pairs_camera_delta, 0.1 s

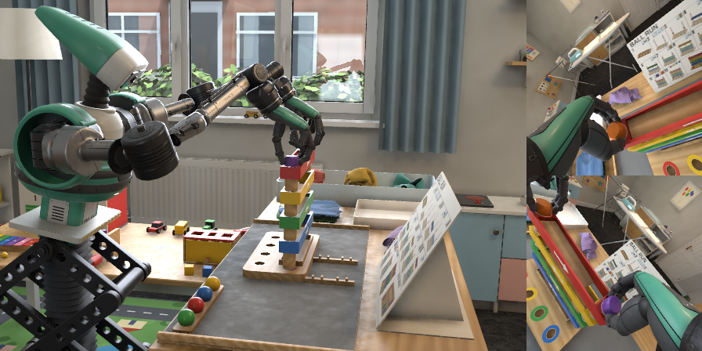R 68 -40 1518, -1 98 19, 98 -3 21, 27, tips 12 26 124, 24 67 125, 6 68 125, -10 43 56, -22 42 51. L 122 -90 1786, -1 98 19, -100 -2 4, 26, tips 15 -25 124, 24 -65 125, 6 -67 126, -10 -43 56, -22 -42 51. Base. Camera 549, 1 -98 -19

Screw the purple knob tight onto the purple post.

R: position x=+0 y=+0 z=+0 rotation rx=-0.3 ry=+1.6 rz=+0.2 grip=-15 thumb thumb_x=+7 thumb_y=+28 thumb_z=-9 index index_x=-2 index_y=-14 index_z=-4 middle middle_x=-1 middle_y=-14 middle_z=-5 ring ring_x=+0 ring_y=+0 ring_z=+0 little little_x=+1 little_y=+0 little_z=+0 | L: position x=+0 y=+0 z=+1 rotation rx=+0.0 ry=+0.3 rz=+0.1 grip=-15 thumb thumb_x=-3 thumb_y=-29 thumb_z=-10 index index_x=-2 index_y=+13 index_z=-4 middle middle_x=+0 middle_y=+15 middle_z=-6 ring ring_x=+0 ring_y=+0 ring_z=+0 little little_x=+0 little_y=+0 little_z=+0 | base forward=+0 left=+0 turn_left=+0.0
